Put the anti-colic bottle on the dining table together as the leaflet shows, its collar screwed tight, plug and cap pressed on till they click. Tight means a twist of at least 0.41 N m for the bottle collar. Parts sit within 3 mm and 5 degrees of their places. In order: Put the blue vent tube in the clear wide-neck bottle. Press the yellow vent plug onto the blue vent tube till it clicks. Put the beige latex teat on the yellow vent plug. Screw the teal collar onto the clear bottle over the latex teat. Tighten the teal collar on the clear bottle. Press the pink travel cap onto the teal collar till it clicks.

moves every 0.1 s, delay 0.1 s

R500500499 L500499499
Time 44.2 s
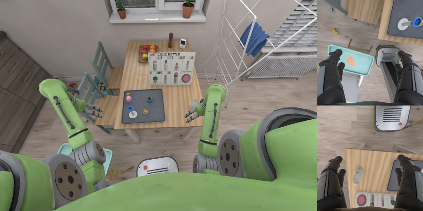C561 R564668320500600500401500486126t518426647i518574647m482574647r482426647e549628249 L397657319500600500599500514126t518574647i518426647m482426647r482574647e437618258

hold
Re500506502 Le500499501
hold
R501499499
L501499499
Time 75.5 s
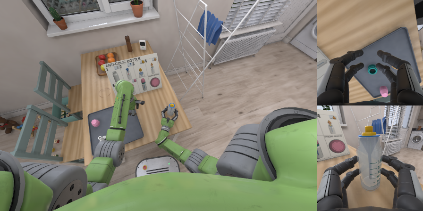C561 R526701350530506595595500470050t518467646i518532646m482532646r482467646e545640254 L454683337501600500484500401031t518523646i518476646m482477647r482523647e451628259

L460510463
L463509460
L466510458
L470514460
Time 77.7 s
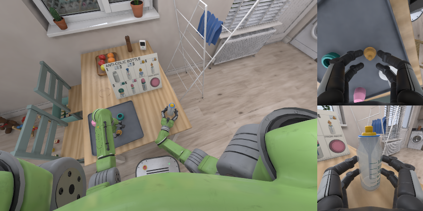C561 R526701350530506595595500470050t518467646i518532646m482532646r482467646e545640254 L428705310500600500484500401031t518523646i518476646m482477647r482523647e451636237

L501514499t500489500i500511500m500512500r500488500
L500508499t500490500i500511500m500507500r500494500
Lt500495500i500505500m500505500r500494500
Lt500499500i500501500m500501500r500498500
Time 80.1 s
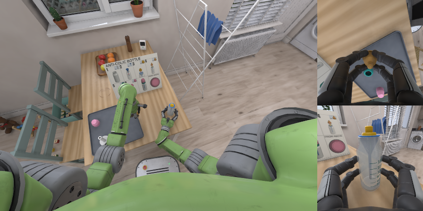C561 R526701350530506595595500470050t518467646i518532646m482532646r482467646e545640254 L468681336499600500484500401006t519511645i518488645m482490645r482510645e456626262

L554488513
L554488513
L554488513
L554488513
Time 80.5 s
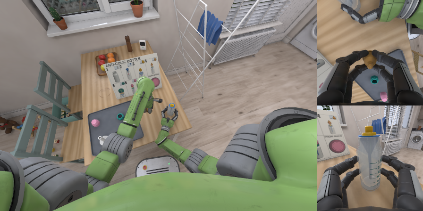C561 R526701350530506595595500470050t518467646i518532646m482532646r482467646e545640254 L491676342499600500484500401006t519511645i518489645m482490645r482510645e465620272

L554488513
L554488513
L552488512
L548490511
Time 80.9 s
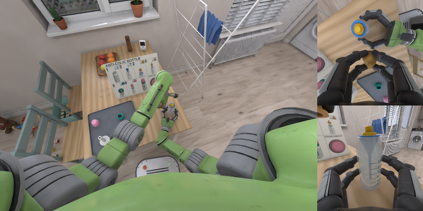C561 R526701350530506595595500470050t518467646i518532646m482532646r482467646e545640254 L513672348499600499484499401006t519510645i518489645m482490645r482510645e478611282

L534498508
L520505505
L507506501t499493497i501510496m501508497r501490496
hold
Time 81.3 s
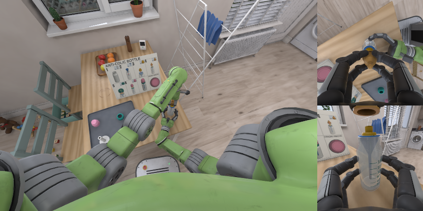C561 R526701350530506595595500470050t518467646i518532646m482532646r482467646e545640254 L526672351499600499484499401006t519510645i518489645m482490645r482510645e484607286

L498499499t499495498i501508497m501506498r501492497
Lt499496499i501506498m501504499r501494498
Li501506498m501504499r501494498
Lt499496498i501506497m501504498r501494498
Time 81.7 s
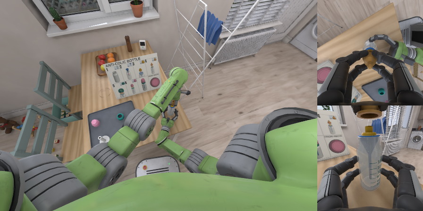C561 R526701350530506595595500470050t518467646i518532646m482532646r482467646e545640254 L527672351500600500484500401007t519511646i518488646m482490646r482511646e484608286

L499500499i501507497m501505498r501494498
L498500499
hold
hold
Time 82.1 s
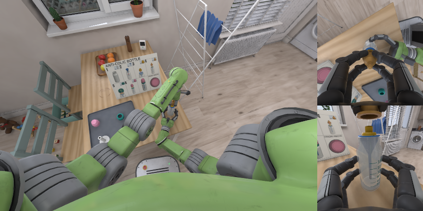C561 R526701350530506595595500470050t518467646i518532646m482532646r482467646e545640254 L526672351500600500484500401007t519511645i518488645m482489646r482511646e484608286

hold
L499506499
L499512499
L498514499
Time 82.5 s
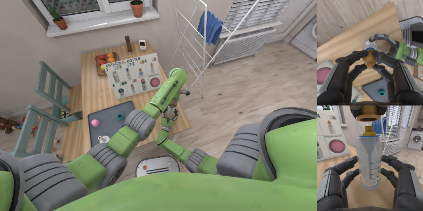C561 R526701350530506595595500470050t518467646i518532646m482532646r482467646e545640254 L526675351500600500484500401007t519511645i518488645m482489646r482511646e484609286

L498512499
L499509498
L500507498
L500504499
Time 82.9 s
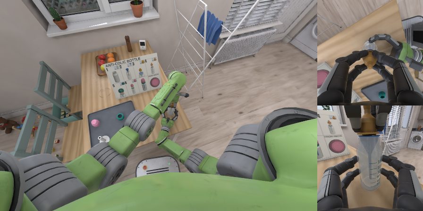C561 R526701350530506595595500470050t518467646i518532646m482532646r482467646e545640254 L526679351500600500484500401007t519511645i518488645m482489646r482511646e484610286

Li501506497m501505498r501494497
Lt499495498i501508497m501506498r501492497
Lt499494497i501509496m501507497r501491496
Lt500495498i501507497m501506498r501493497
L499500499t500498499i500502499m500502499r500498499
L499499499t500501500i500499500m500499500r500501500
Lt500502500i500499500m500498500r500502500
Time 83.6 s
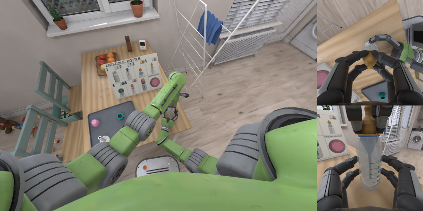C561 R526701350530506595595500470050t518467646i518532646m482532646r482467646e545640254 L526679351500600500484500401007t519511645i518488645m482489645r482511646e484610286

L499498499t500502500i500498500m500498500r500502500
L499489498t500503500i500497500m500497500r500503500
L499477499t500506500i500493500m500493500r500507500
L499467499t499512501i500488501m500487501r500512501
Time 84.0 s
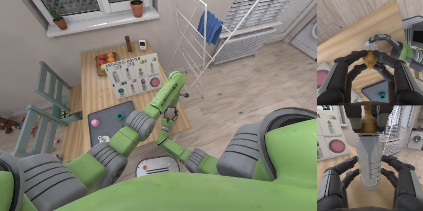C561 R526701350530506595595500470050t518467646i518532646m482532646r482467646e545640254 L526676351500600500484500401013t519514645i518485645m482487645r482514646e483609286

L496463498t499505501i500494501m500494501r500505501
L480469497t500507501i500493501m500493501r500507501
L463481496t500509500i500490500m500491500r500509500
L450499494t500514500i500486500m500486500r500514500
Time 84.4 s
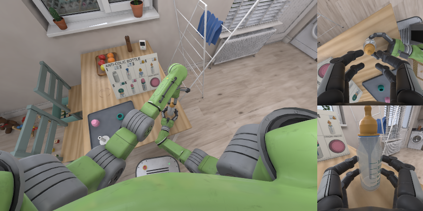C561 R526701350530506595595500470050t518467646i518532646m482532646r482467646e545640254 L520663350500600501484501401032t518523646i518476646m482477646r482523647e478606283

L445511494i500490500
L443518493
L444519493
L445519493
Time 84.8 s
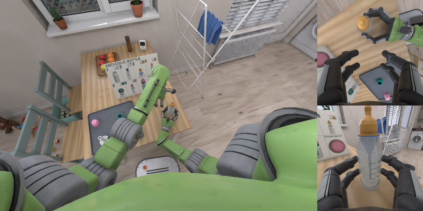C561 R526701350530506595595500470050t518467646i518532646m482532646r482467646e545640254 L498668348501600500484500401055t518536646i518465646m482465646r482535647e467614276

L445518494r500501500
L444518494
L445518493
L445518493
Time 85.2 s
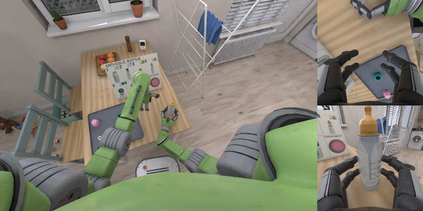C561 R526701350530506595595500470050t518467646i518532646m482532646r482467646e545640254 L475676346501600500484500401055t518536646i518465646m482464646r482536647e458619270

L445518494
L445518494
L446518493
L446517493
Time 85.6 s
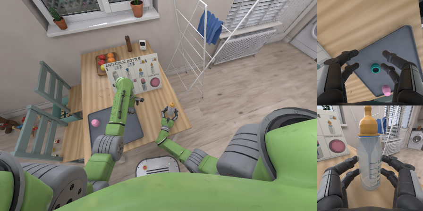C561 R526701350530506595595500470050t518467646i518532646m482532646r482467646e545640254 L452683344501600500484500401056t518536646i518465646m482464646r482536647e451623266

L446519493
L452523495
L461528496
L476527497
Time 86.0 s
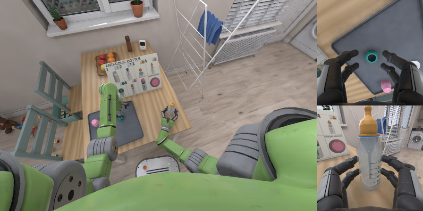C561 R526701350530506595595500470050t518467646i518532646m482532646r482467646e545640254 L431693342501600500484500401056t518536646i518465646m482464646r482536647e445626266

L490522498
L498512499
hold
hold
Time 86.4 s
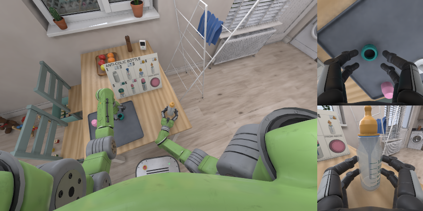C561 R526701350530506595595500470050t518467646i518532646m482532646r482467646e545640254 L426700341500600500484500401056t518536646i518465646m482464646r482536647e444628267

hold
hold
hold
hold
L502499499
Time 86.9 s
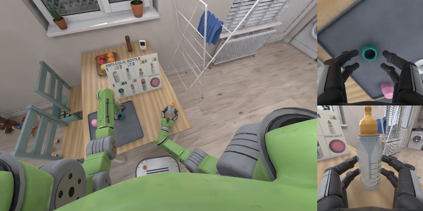C561 R526701350530506595595500470050t518467646i518532646m482532646r482467646e545640254 L426700341500600500484500401056t518536646i518465646m482464646r482536647e444628266

hold
hold
hold
L500507500
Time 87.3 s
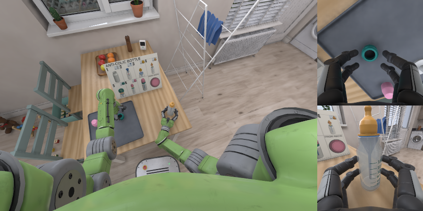C561 R526701350530506595595500470050t518467646i518532646m482532646r482467646e545640254 L427700341500600500484500401056t518536646i518465646m482464646r482536647e444628266

L500514500
L500518499
L500517499t500497500i500502500m500502500r500497500
L500515499t500495500i500505500m500505500r500495500
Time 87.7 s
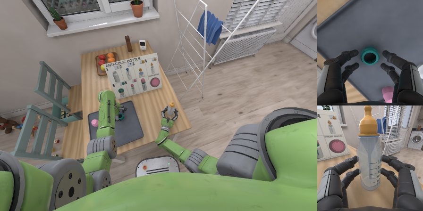C561 R526701350530506595595500470050t518467646i518532646m482532646r482467646e545640254 L426707341500600500484500401055t518536646i518465646m482464646r482535647e444629268

L501511499
L500505500t500495500i500505500m500505500r500495500
Lt500495500i500505500m500505500r500495500
Lt500495500r500495500
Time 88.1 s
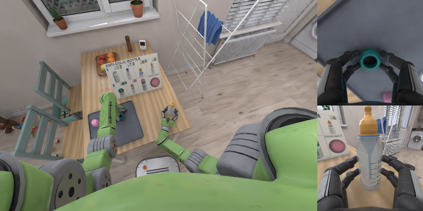C561 R526701350530506595595500470050t518467646i518532646m482532646r482467646e545640254 L426710341500600500484500401043t518529646i518470646m482470646r482530647e444630268

Lt500495500i500505500m500505500r500495500
L501499499t501500500m500504500r500495500
Lt500501500i500499500m500499500r500495500
Lt500493498i500509498m500509498r500490497
Lt500480494i500526491m500526491r500474490
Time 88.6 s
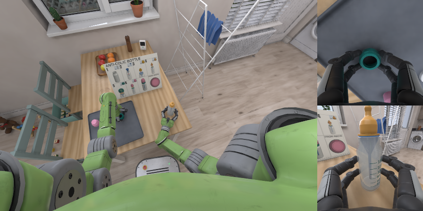C561 R526701350530506595595500470050t518467646i518532646m482532646r482467646e545640254 L427710341500600500484500401040t519528647i518472647m482472647r482526647e444630268

L500498499t500475491i500535486m500534486r500467485
L500490499t500478491
L501479499
L504465500i500532486
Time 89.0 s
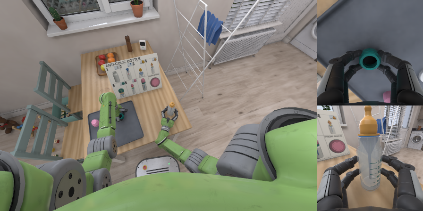C561 R526701350530506595595500470050t518467646i518532646m482532646r482467646e545640254 L427708341500600500484500401033t519524646i518474646m482475646r482523646e444629267

L509456500500499500500t499478491i500534485m500533486r500467485
L518453502500494500500t499475489i500538481m500537482r500463481
L529456502499488500500t499472487i500542478m500541479r500459478
L540464503499482500500t499471486i500544476m500542477r500458476
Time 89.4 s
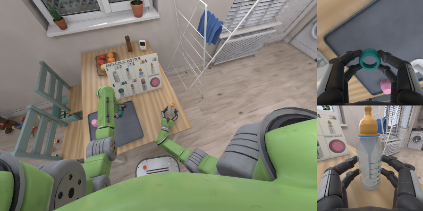C561 R526701350530506595595500470050t518467646i518532646m482532646r482467646e545640254 L432690342500600501490501401033t519523646i518475646m482475646r482523646e447624265

L548474504499477500500
L552482505499475499500
L554485505500475499500
L554487504500476499500
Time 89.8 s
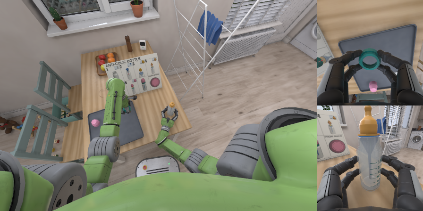C561 R526701350530506595595500470050t518467646i518532646m482532646r482467646e545640254 L452680344499600500522500403032t520523645i518475646m482476646r482523645e452619267

L554487504500476499500
L555487505500476499500
L554486505500476499500e519489514
L554487504500476499500
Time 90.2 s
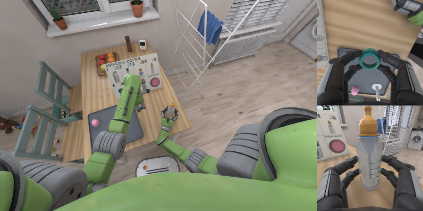C561 R526701350530506595595500470050t518467646i518532646m482532646r482467646e545640254 L474675346499600500554501416032t520523645i518475646m482476646r482523645e460614271

L554487504500476499500
L554487504500476499500
L553486505500476500500
L553486505500476500500
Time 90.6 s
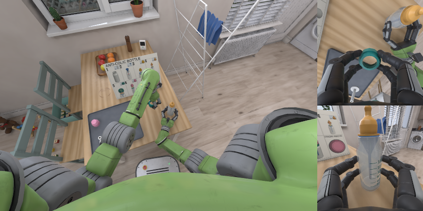C561 R526701350530506595595500470050t518467646i518532646m482532646r482467646e545640254 L497669348499600500580500440032t520523645i518475646m482476646r482523645e469606278

L553486505501476499500
L551488504501477499500m501542477r501458477
Re500499500 L547489503501479499500e527488515
Re500499500 L533497502500485499500e519499511
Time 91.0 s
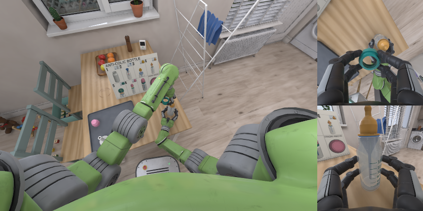C561 R526701350530506595595500470050t518467646i518532646m482532646r482467646e545640254 L519664350499600500595501470032t520523645i518475646m482476646r482523645e481599285

L518505501500492499500
L506506500501497499500
L501501499501499499500
Li501543476m501542477r501459477
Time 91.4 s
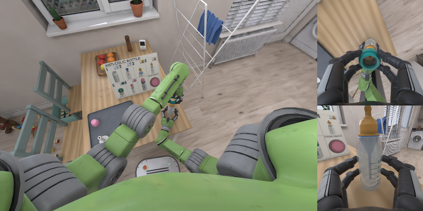C561 R526700350530506595595500470050t518467646i518532646m482532646r482467646e545640253 L526665351500600500598500481032t520523645i518475646m482476646r482523645e484599286

Li501543476m501542477r501459477
L499500499i501543476m501542477r501459477
Li501543477m501542478r501458478
L498500499i501543477m501542478r501458478
Li501543477m501542478r501459478
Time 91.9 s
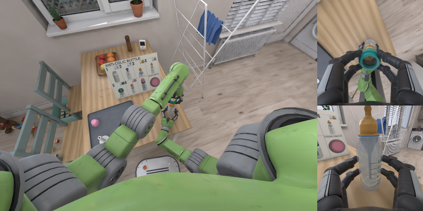C561 R526700350530506595595500470050t518467646i518532646m482532646r482467646e545640254 L526665351500600500598500481032t520523645i518475646m482476646r482523645e484599286

Li501543476m501542477r501459477
Li501543476m501542477r501459477
Li502543477m502542478r502459478
Li502543477m502542478r502459478
L499504498i502543477m502542478r502459478
L500512498t498471486i502543476m502542477r502459477
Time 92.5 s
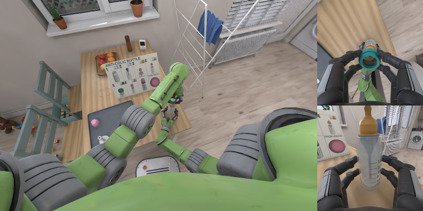C561 R526700350530506595595500470050t518467646i518532646m482532646r482467646e545640254 L526665351500600500598500481032t520523645i518475646m482476646r482523645e484599286

L500519498i502543476m502542477r502459477
L500521498i502543477m502542478r502459478
L500521498i502543476m502542477r502459478
L500519499i502543476m502542477r502459478
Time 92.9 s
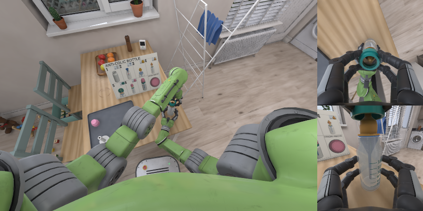C561 R526700350530506595595500470050t518467646i518532646m482532646r482467646e545640254 L526674350500600500598500481032t519523645i518475646m482476646r482523645e484603286

L500514499i502543476m502542477r502459478
L499510499i502543476m502542477r502459478
L499509499i502543476m502542477r502459478
L499508499i502543476m502542477r502459478
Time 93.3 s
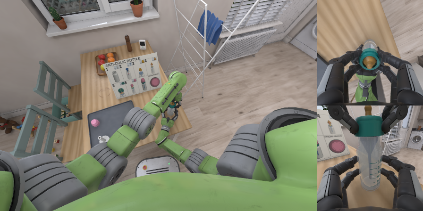C561 R526700350530506595595500470050t518467646i518532646m482532646r482467646e545640254 L526680350500600500598500481032t519523645i518475646m482476646r482523645e484605287

L499506499i502543476m502542477r502459478
Li502543476m502542477r502459478
Li502543477m502542478r502459479
Li502543477m502542478r502459479
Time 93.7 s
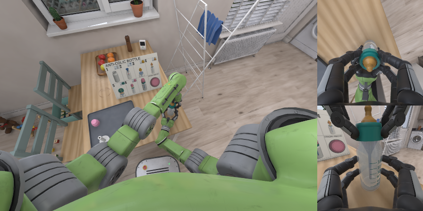C561 R526700350530506595595500470050t518467646i518532646m482532646r482467646e545640254 L526681351500600500598500481032t519523645i518475646m482476645r482523645e484605287

Li502543477m502542478r502459479
L499503498500512500500i502543477m502542478r502459479
L499503498500533500500i502543477m502542478r502459479
L499503498500550500500i502543477m502542478r502459479
Rt500509499i500484496 L499503498500556500500i502543477m502542478r502459479
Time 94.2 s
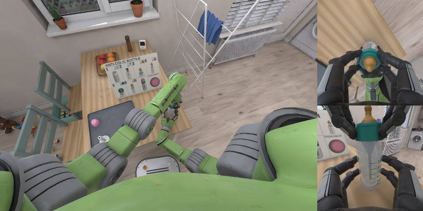C561 R526700350530506595595500470050t518467646i518532646m482532646r482467646e545640254 L526681351500600501583500444032t519523645i518475646m482476645r482523645e484606287

L499503498500557500500i502543477m502542478r502459479
L499503498499557501500i502543477m502542478r502459479
L499503499499557501500i502543477m502542478r502459479
L499503499500557500500i502543477m502542478r503459479
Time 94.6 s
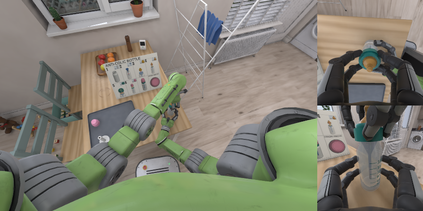C561 R526700350530506595595500470050t518467647i518532646m482532646r482467646e545640254 L526681351500600500516500401032t519523645i518475646m482476645r482523645e484608287

L499502498500557500500i502543477m502542478r503459479
L499502498500557500500i503543477m503542478r503459479
L500502498500557500500i503543476m503542477r503459478
L500502498500557500500i503543476m503542477r503459478
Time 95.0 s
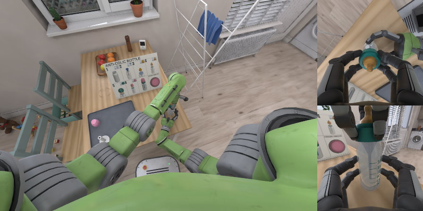C561 R526700350530506595595500470050t518467647i518532646m482532646r482467646e545640254 L526681351500600501439501421032t519523645i518475646m482476645r482523645e484611286

L500502498500557501500i503543477m503542478r503459479
L500502498500557501500i503543477m503542478r503459479
L500502498499556500500i503543477m503542478r503459479
L499502498499557500500i503543476m503542477r503459478
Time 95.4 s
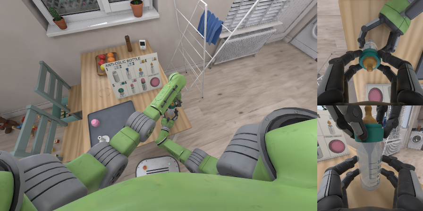C561 R526700350530506595595500470050t518467647i518532646m482532646r482467646e545640254 L526681351500600500401500490032t519523645i518475646m482476645r482523646e484612286

L499502498500557500500i503543476m503542477r503459478
L500501498500557500500i503543476m503542477r503459478
L500501498500556500500i503543477m503542478r503459479
L500501498500557500500i503543476m503542477r503459479
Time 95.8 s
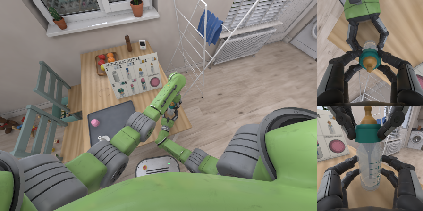C561 R526700350530506595595500470050t518467647i518532646m482532646r482467646e545640254 L526681351500600500424500565032t519523645i518475646m482476645r482523646e484614287

L500501498500557500500i503543476m503542477r503459479
L500501498500557500500i503543476m503542477r503459478
L499501498500557500500i503543476m503542477r503459478
L499501498500557500500i503543476m503542477r503459479
